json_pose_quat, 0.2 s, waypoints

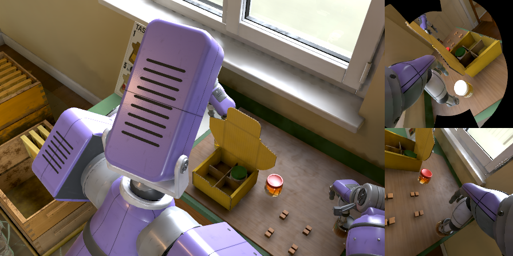R 560 -201 121, 2 -2 -100, 64 77 0, 46, tips 15 6 125, 15 88 126, 6 44 74, -10 41 66. L 553 242 130, 16 1 -99, -3 100 0, 46, tips 15 -5 124, 15 -88 125, 6 -44 74, -10 -40 66. Base. Camera -141 -379 1071, 47 51 -72, 74 -67 0
{"right": {"position": [0.560, -0.201, 0.121], "rotation": [0.014, 0.337, 0.941, -0.005], "gripper": 0.046, "thumb": [0.015, 0.006, 0.125], "index": [0.015, 0.088, 0.126], "middle": [0.006, 0.044, 0.074], "ring": [-0.010, 0.041, 0.066]}, "left": {"position": [0.553, 0.242, 0.130], "rotation": [0.081, -0.014, 0.997, 0.002], "gripper": 0.046, "thumb": [0.015, -0.005, 0.124], "index": [0.015, -0.088, 0.125], "middle": [0.006, -0.044, 0.074], "ring": [-0.010, -0.040, 0.066]}, "base": [0.000, 0.000, 0.000]}

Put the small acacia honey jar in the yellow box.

{"right": {"position": [0.576, -0.220, 0.111], "rotation": [0.006, 0.337, 0.941, -0.002], "thumb": [0.015, 0.005, 0.125], "index": [0.015, 0.089, 0.126], "middle": [0.007, 0.044, 0.074], "ring": [-0.010, 0.040, 0.066]}, "left": {"position": [0.552, 0.239, 0.113], "rotation": [0.083, -0.014, 0.996, 0.001]}}
